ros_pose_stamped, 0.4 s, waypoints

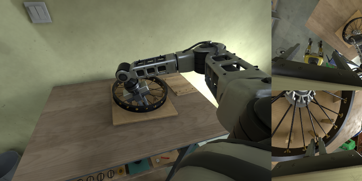R 399 -351 77, -25 -34 -90, -48 -77 43, 12. L 401 48 510, 0 0 -100, 0 -100 0, 110. Base. Head -39 39. Camera 107 -54 505, 60 -49 -63, -63 -77 0
right_pose: {position: {x: 0.3990, y: -0.3507, z: 0.0770}, orientation: {x: 0.937, y: -0.272, z: -0.075, w: 0.206}}
right_gripper: {position: 0.0124}
left_pose: {position: {x: 0.4011, y: 0.0481, z: 0.5098}, orientation: {x: 1.000, y: 0.001, z: 0.000, w: 0.000}}
left_gripper: {position: 0.1100}
base: {forward: 0.0000, left: 0.0000, turn_left: 0.000}
head: {pan: -0.686, tilt: 0.681}

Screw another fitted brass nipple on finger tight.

right_pose: {position: {x: 0.3971, y: -0.3514, z: 0.0769}, orientation: {x: 0.954, y: -0.265, z: -0.057, w: 0.130}}
right_gripper: {position: 0.0004}
left_pose: {position: {x: 0.4005, y: 0.0479, z: 0.5098}, orientation: {x: 1.000, y: 0.001, z: 0.000, w: 0.000}}
base: {forward: 0.0000, left: 0.0001, turn_left: 0.000}
head: {pan: -0.684, tilt: 0.680}
